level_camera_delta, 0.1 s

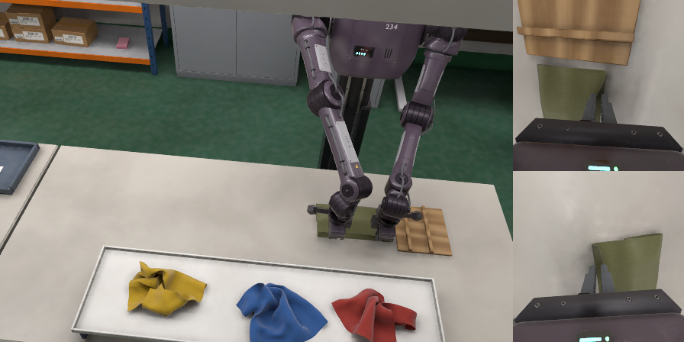R 297 1305 974, 1 98 21, 8 -21 97, 9. L 454 1302 966, 2 98 20, -8 20 -98, 9. Base. Camera 2130, 2 72 69, 100 -3 0

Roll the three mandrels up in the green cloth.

R500500500500500500501 L500500500500500500501 B500500500
